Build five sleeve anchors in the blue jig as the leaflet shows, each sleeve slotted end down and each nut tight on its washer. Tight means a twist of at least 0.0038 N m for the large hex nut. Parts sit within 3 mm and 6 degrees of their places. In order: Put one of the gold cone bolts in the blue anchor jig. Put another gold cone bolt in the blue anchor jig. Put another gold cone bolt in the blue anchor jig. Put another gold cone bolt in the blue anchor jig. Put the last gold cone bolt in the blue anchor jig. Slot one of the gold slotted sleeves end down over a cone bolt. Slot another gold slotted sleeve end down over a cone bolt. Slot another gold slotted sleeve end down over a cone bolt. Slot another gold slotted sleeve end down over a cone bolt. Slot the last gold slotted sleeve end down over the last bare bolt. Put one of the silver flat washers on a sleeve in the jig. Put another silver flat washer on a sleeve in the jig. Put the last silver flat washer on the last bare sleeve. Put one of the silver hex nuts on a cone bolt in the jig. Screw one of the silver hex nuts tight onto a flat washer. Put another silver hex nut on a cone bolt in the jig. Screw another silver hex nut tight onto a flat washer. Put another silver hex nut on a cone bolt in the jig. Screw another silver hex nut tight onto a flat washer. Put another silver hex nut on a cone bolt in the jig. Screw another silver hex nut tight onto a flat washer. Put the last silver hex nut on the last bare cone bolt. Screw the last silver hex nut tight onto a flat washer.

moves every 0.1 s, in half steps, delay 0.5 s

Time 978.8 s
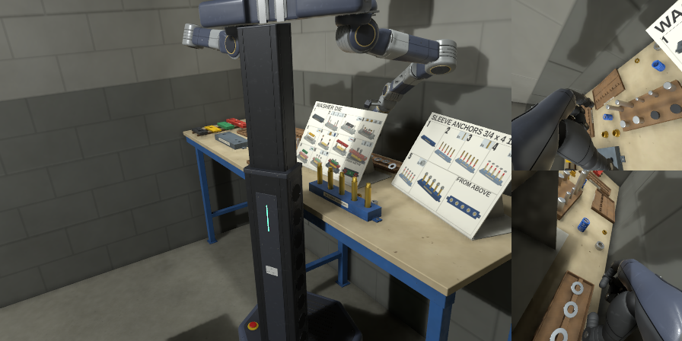C521 R621622648500600500465500594026t516518607i516575607m507544574r490540566l478539559e648533559 L517571688473593524434500425072t515512623i515395624m506456575r490460566l479461559e437500657

R498528499
R498526499
R498522499
R497520497
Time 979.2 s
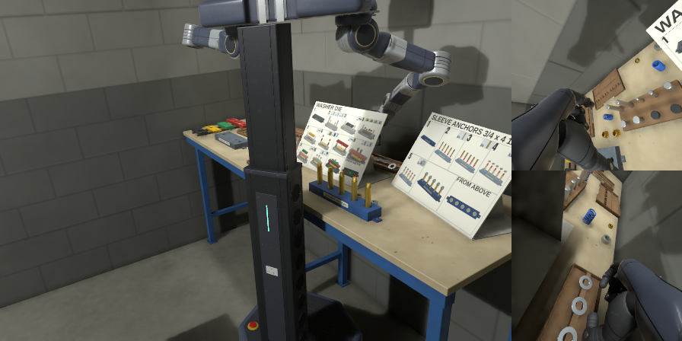C521 R621632648500600500465500594026t516518607i516575607m507544574r490540566l478539559e644541559 L517571688473593524434500425072t515512623i515395624m506456575r490460566l479461559e437500657

R499514496
R500508498
hold
hold
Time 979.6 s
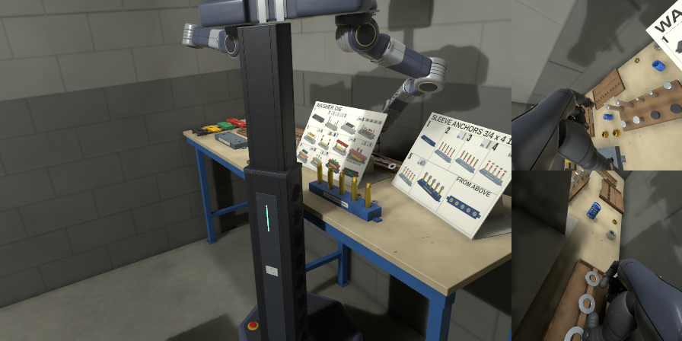C521 R621639648500600500465500594026t516518607i516575607m507544574r490540566l478539559e641546560 L517571688473593524434500425072t515512623i515395624m506456575r490460566l479461559e437500657

hold
hold
hold
hold
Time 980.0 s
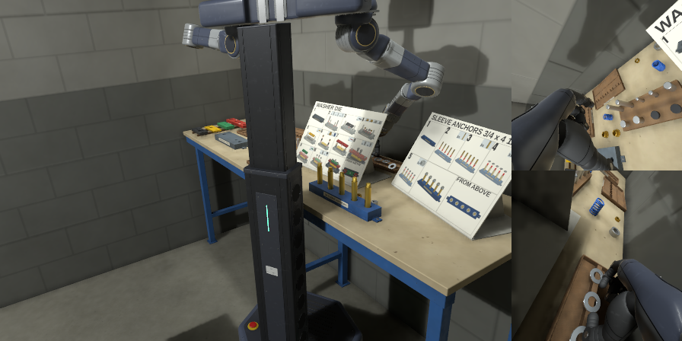C521 R621642648500600500465500594026t516518607i516575607m507544574r490540566l478539559e639549560 L517571688473593524434500425072t515512623i515395624m506456575r490460566l479461559e437500657

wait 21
R500500498
R500502498
R498504499
R497506497
R499508496
R501508498
R500506498
R500506498
